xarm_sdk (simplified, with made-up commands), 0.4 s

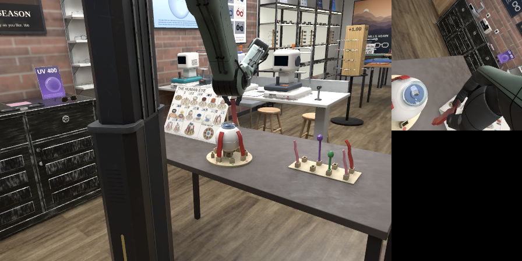R 112 580 1052, 6 28 -96, -100 8 -4, 7, tips 20 37 148, 21 73 150, 9 54 76, -14 52 67. Base. Camera 225 -720 1314, -21 93 -29, 98 21 -4
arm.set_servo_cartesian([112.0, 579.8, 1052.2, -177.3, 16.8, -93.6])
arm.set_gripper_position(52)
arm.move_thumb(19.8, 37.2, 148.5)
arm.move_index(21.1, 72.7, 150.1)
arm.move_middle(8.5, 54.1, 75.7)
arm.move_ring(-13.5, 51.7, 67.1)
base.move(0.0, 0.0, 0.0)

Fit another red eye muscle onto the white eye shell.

arm.set_servo_cartesian([65.7, 569.6, 1021.2, -177.4, 12.4, -77.1])
arm.set_gripper_position(0)
arm.move_thumb(21.4, 52.1, 144.4)
arm.move_index(23.1, 59.0, 145.9)
arm.move_middle(8.5, 54.1, 75.6)
arm.move_ring(-13.5, 51.7, 67.0)
base.move(0.1, 0.0, 0.0)
